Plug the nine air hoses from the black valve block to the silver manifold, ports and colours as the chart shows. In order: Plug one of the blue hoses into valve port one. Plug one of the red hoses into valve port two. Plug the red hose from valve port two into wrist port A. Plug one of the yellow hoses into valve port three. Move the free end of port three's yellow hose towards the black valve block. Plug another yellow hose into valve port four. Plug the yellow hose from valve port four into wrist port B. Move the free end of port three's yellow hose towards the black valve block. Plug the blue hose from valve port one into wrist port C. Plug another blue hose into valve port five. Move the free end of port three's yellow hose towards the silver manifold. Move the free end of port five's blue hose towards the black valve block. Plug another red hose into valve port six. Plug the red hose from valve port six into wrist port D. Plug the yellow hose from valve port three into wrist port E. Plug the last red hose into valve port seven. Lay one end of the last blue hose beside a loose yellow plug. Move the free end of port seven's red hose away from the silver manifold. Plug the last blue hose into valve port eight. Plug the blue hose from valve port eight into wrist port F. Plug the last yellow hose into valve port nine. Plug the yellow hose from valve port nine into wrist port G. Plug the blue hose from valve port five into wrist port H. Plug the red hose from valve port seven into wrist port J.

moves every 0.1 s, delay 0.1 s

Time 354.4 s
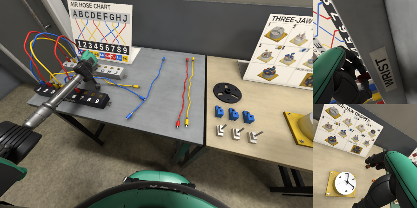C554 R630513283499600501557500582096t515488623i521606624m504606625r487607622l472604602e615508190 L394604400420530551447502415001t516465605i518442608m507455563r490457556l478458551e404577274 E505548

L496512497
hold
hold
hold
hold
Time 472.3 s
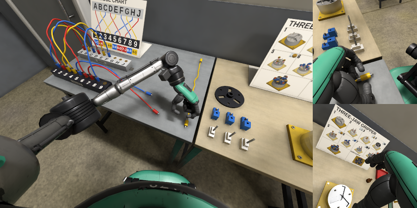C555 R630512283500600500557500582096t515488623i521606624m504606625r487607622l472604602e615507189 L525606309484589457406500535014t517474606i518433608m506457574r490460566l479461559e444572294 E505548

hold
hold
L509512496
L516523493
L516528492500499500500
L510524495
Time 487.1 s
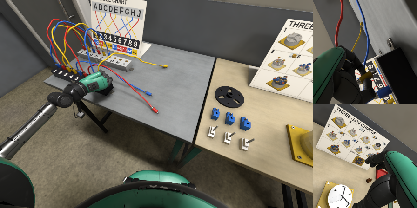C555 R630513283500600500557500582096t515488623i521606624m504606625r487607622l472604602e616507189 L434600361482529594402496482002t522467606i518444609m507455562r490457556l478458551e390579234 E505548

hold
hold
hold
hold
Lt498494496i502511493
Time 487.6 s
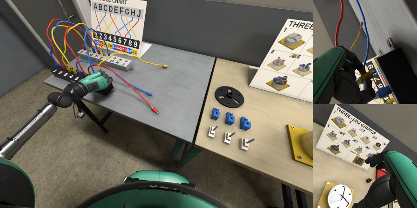C555 R630513283500600500557500582096t515488623i521606624m504606625r487607622l472604602e616507189 L434600361482529594402496482002t522467606i518444609m507455562r490457556l478458551e390579234 E505548

hold
hold
hold
hold
hold
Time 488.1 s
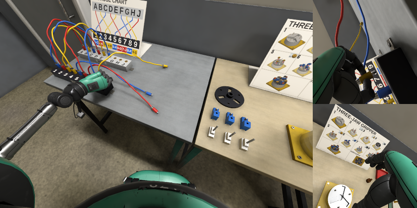C555 R630513283500600500557500582096t515488623i521606624m504606625r487607622l472604602e616507189 L434600361482529594402496482002t521467606i518444609m507455562r490457556l478458551e390579234 E505548

hold
hold
L500501500500500502500
L501503500500500504500
L501504499500500504500
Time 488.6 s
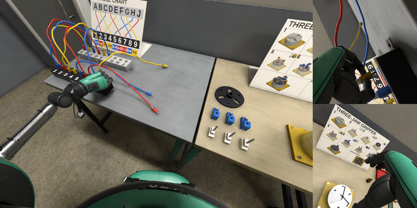C555 R630513283500600500557500582096t515488623i521606624m504606625r487607622l472604602e616507189 L434600361481528594402493482002t521467606i518444609m507455562r490457556l478458551e391579234 E505548

L501504499500500504500t498494496i503512492
hold
hold
hold
hold
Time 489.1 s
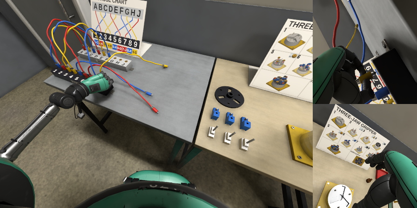C555 R630513283500600500557500582096t515488623i521606624m504606625r487607622l472604602e616507189 L434601361480528594402490482002t520467606i518444608m507455562r490457556l478458551e392580234 E505548

hold
hold
hold
hold
hold
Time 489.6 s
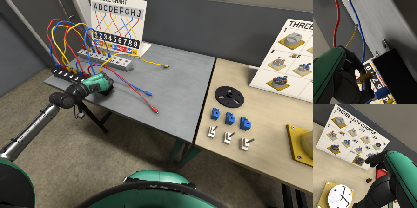C555 R630513283500600500557500582096t515488623i521606624m504606625r487607622l472604602e616507189 L434601361480528594402490482002t519467606i518444608m507455562r490457556l478458551e392580234 E505548

hold
Lt498495496
hold
hold
hold
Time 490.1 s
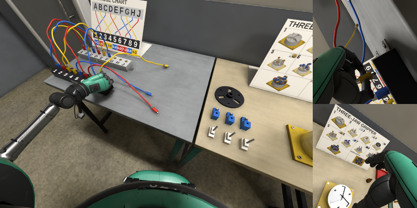C555 R630513283500600500557500582096t515488623i521606624m504606625r487607622l472604602e616507189 L434601361480528594402490482002t519467606i518444608m507455562r490457556l478458551e392580234 E505548

hold
hold
hold
hold
L500501499500500495500
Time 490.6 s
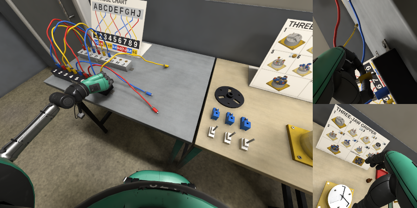C555 R630513283500600500557500582096t515488623i521606624m504606625r487607622l472604602e616507189 L434601361480528594402490482002t518467606i518444608m507455562r490457556l478458551e392580234 E505548

L499501499499500490500
L498502499499500491500e493492501
L499502500
L500503500
L500502500
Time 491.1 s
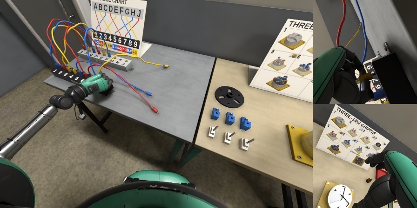C555 R630513283500600500557500582096t515488623i521606624m504606625r487607622l472604602e616507189 L434602361483530594402500482002t518467606i519444608m507455562r490457556l478458551e390578234 E505548

L500504500
L500504500
L500504500t500494496i503513491
Lt500492495i503516490
Lt501489494i504518488
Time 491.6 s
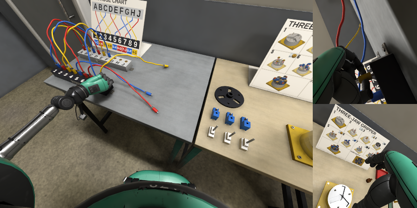C555 R630513283500600500557500582096t515488623i521606624m504606625r487607622l472604602e615507189 L434603361483530594402500482002t517467606i519443608m507455562r490457556l478458551e389577235 E505548

Lt501487492i504519486
Lt502485490i505521484
Lt502483489i505523482
hold
L500504500
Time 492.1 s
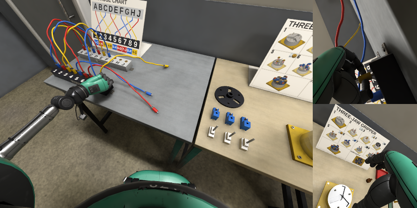C555 R630513283500600500557500582096t515488623i521606624m504606625r487607622l472604602e615507189 L434603361483530594402500482002t517466606i519444608m507455562r490457556l478458551e389577235 E505548

L499506500
L498509500
L498511500
L498512500i505522483
L497512500
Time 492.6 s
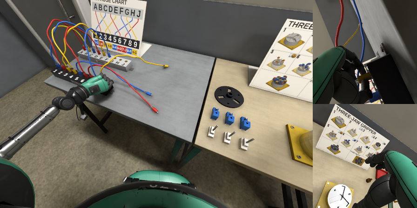C554 R630513283499600501557500582096t515488623i521606624m504606625r487607622l472604602e615507190 L433604362483529594402500482001t516466606i519443608m507455562r490457556l478458551e388576236 E505548

L497512501
L496512501t504482488i505522484
L496509500
hold
L497508499
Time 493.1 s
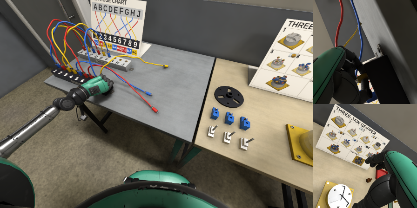C554 R630513283499600501557500582096t515488623i521606624m504606625r487607622l472604602e615507190 L433605362483529594402500482001t517465605i518443608m507455562r490457556l478458551e386574237 E505548

hold
hold
hold
L500504499
L502500499
L502498499
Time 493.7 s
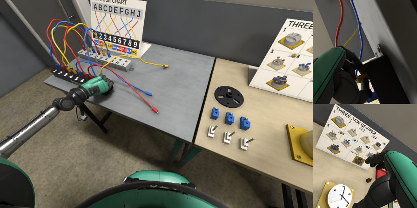C555 R630513283500600500557500582096t515488623i521606624m504606625r487607622l472604602e615507189 L433605361483530594402500482001t518465606i518443608m507455562r490457556l478458551e388576235 E505548

L501496499
hold
hold
hold
hold
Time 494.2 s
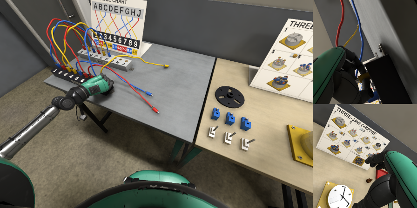C555 R630512283500600500557500582096t515488623i521606624m504606625r487607622l472604602e616507189 L434605361483530594402499482001t519466606i519443608m507455562r490457556l478458551e389577235 E505548

L501499499t501485492i504518489
L501500499t500495497i501507497
Lt500501500i500499500
hold
Lt500502499i500498499
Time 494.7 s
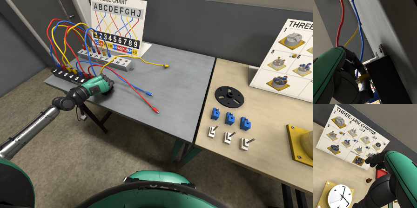C555 R630513283500600500557500582096t515488623i521606624m504606625r487607622l472604602e616507189 L434605361483530594402500482005t519468607i518441609m507455562r490457556l478458551e389577235 E505548

L500500499t500502499i500498499
L502498492t500505500i499493499m500501502r500501501l500501501
L502495485t499508500i499492499m500501506r500501502l500500503
L503491481t499505500i499494500r500502506l501501503
L502487483t499501500m500500506r500501504l501501506
L502485485m499500506r500503504
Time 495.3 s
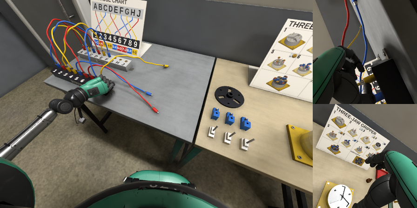C555 R630513283500600500557500582096t515488623i521606624m504606625r487607622l472604602e615507189 L435602355483530594402500483015t518475606i517433608m507456568r490459560l478459554e390577228 E505548

L502483487m499500506r500502503l500500503
L502483488r500501503l500500502
L504481488498500500500m500500502
L514478487489499498500l501501502
L525474486479498496500r500499501l501501501e520523515
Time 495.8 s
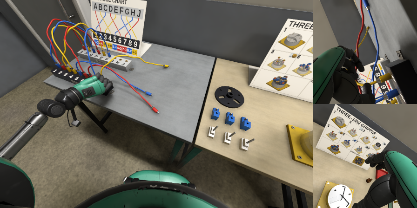C555 R630513283500600500557500582096t515488623i521606624m504606625r487607622l472604602e616507189 L437593349483532593402500483014t518474607i517433608m506457574r490461564l478460559e393580223 E505548

L530471486474495494500r500499501e516520534
L532470486472494494500r500499501e507509548
L533471486472492493500r500500501e505502559
L535471489474490493500e509497567
L538477496475487492500e519497571
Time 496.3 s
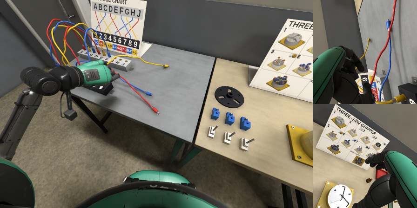C555 R630513283500600500557500582096t515488623i521606624m504606625r487607622l472604602e616507189 L454579340480574565404500471014t518474607i517433608m506457574r490460566l479461560e398585247 E505548

L541481505476485491500e531496572
L541487515478483490500e541496566
L541493523480482490500
L539497527483480489500
L538498528485479489500
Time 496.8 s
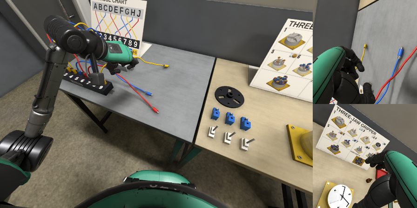C555 R630513283500600500557500582096t515488623i521606624m504606625r487607622l472604602e615507189 L472575345480593530415499447014t518474607i517433608m506457574r490460566l479461560e418582278 E505548

L537499527488478488500
L536499527490476489500
L535500527492475489500
L534501527493474489500e532489516
L531502528496474490500e521485515
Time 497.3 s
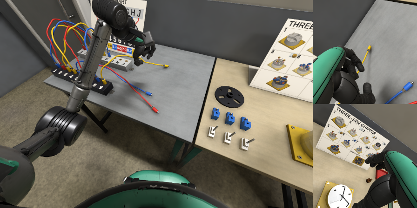C555 R630513283500600500557500582096t515488623i521606624m504606625r487607622l472604602e615507189 L491575358492600505444499417014t518474607i517433608m506457574r490460566l479461560e438577290 E505548

L527503529497473491500e514481516
L524505531499473492500e511479516
L521507531499472492500e512478515
L518508532500472493500e516479513
L517508531501471494500e524482510
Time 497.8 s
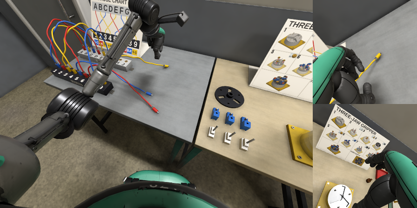C555 R630513283500600500557500582096t515488623i521606624m504606625r487607622l472604602e616507189 L505577374506600498492499400014t518474607i517433608m506457574r490460566l479461560e445566298 E505548

L515509531501471496500
L515509531501472497500
L517510533501477498500e537468507
L517510533502483499500e535460507
L510507523502490500500e523470504
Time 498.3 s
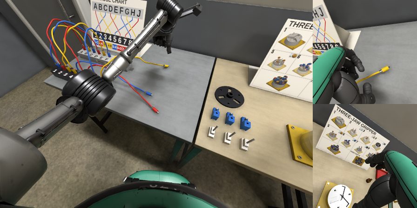C555 R630513283500600500557500582096t515488623i521606624m504606625r487607622l472604602e615507189 L513581389509600502532499405014t518474607i517433608m506457574r490460566l479461560e463551302 E505548

L503503509501496499500
hold
hold
hold
L500501501
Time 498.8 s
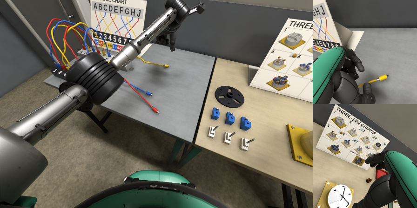C555 R630512283500600500557500582096t515488623i521606624m504606625r487607622l472604602e616507189 L515582393510599504538500407014t518474607i517433608m506457574r490460566l479461560e466548302 E505548

R500501500 L500502501
R500505501e499503500 L500507500e503510499
R500513502e498511501 L500516500e505524499
R500523502499500500500e497519502 L500526500499500500500e506536500
R500529502e496525501 L500531501e505541501
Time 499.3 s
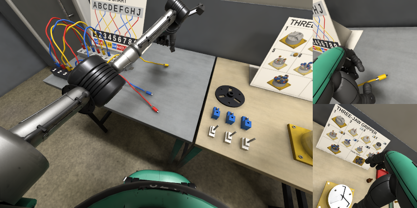C555 R630513282500600500557500582096t515488623i521606624m504606625r487607622l472604602e615507188 L514584391510599503538499407014t518474607i517433608m506457574r490460566l479461560e467552300 E505548

R500526501e496525501 L500528501e504539502
R500522500e496524501 L500522500e503536502
R500519498e497524502 L499517500e503534503
R500518498e497525502 L499517499e505535502
R499514498e497524504 L500512499e506534502
